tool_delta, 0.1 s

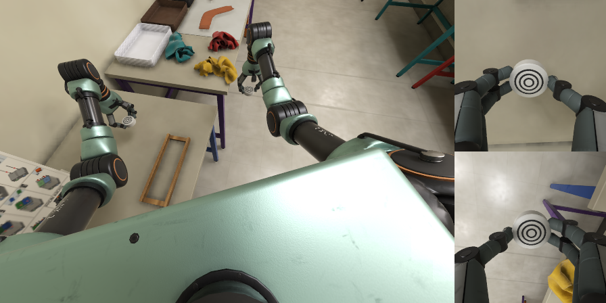R 109 544 582, 0 100 0, -100 0 -1, 43, tips 0 -30 145, 12 31 146, -12 30 146. L -441 552 402, 0 100 0, -32 0 -95, 43, tips 0 30 145, 12 -30 146, -12 -31 146. Base. Camera 675, 0 91 41, 100 0 0

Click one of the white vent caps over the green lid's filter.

R500499487500500500485t500520494i500483496m500482495 L499500487500500500485t500478493i500518495m500518495 B500500500
